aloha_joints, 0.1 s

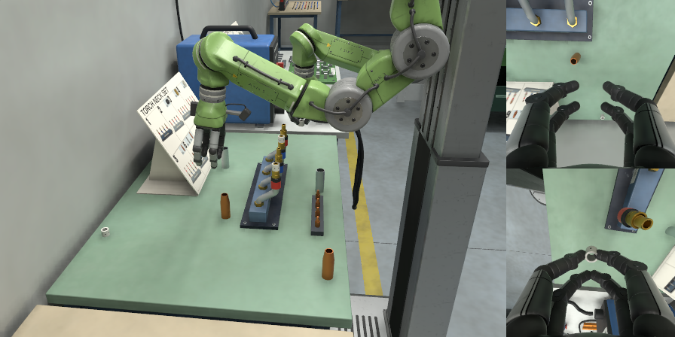R joints -2 -47 34 122 119 136 118, 263 -230 164, 3 -15 -99, 99 17 1, 10, tips 18 -13 146, 18 13 145, -18 5 147, -18 -6 147. L joints -6 -17 51 82 126 139 42, 474 159 203, 12 0 -99, 0 100 0, 34, tips 18 25 147, 18 -25 147, -18 -25 147, -18 25 146. Torso joints 848. Base. Camera 230 1089 652, 13 -88 -45, -99 -13 -3
[-0.104, -0.299, 0.886, 1.431, 2.202, 2.427, 0.737, 0.27, 0.018, 0.025, 0.147, 0.018, -0.025, 0.147, -0.018, -0.025, 0.147, -0.018, 0.025, 0.146, -0.029, -0.826, 0.600, 2.128, 2.085, 2.382, 2.052, 0.08, 0.018, -0.013, 0.146, 0.018, 0.013, 0.145, -0.018, 0.005, 0.147, -0.018, -0.006, 0.147, 0.848, 0.000, 0.000, 0.000]

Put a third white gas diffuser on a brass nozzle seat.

[-0.063, -0.171, 0.781, 1.403, 2.305, 2.279, 0.798, 0.27, 0.018, 0.026, 0.147, 0.018, -0.025, 0.147, -0.018, -0.025, 0.147, -0.018, 0.025, 0.147, -0.022, -0.875, 0.668, 2.141, 2.068, 2.410, 1.866, 0.00, 0.018, -0.004, 0.142, 0.018, 0.001, 0.140, -0.018, -0.013, 0.138, -0.018, 0.011, 0.138, 0.848, 0.000, 0.000, 0.000]
